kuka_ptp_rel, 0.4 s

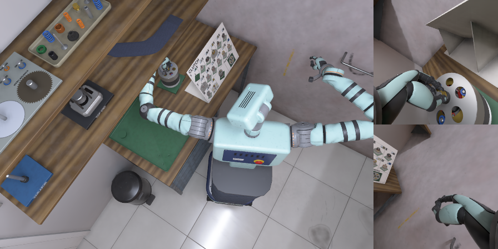R joints 44 109 -26 132 88 -59 71, 441 -315 1163, 26 2 -97, 96 9 26, 0, tips 28 65 80, 24 92 102, 4 34 54. L joints 23 74 -9 80 110 -73 -6, 501 502 982, 1 0 -100, -92 39 -1, 5, tips 19 -30 103, 24 -49 105, 4 -46 103. Torso joints 289. Base. Camera -359 153 2351, 33 12 -93, 12 -99 -8

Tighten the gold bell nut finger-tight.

R: PTP_REL {A1 -0.09, A2 0.33, A3 -0.02, A4 0.09, A5 -0.03, A6 0.37, A7 -0.04}
L: PTP_REL {A1 0.99, A2 -0.66, A3 0.20, A4 -2.01, A5 3.14, A6 -2.69, A7 -4.15}
L: GRIP(0.0)
L: SET_thumb({thumb_x -2.0, thumb_y -0.2, thumb_z 0.6})
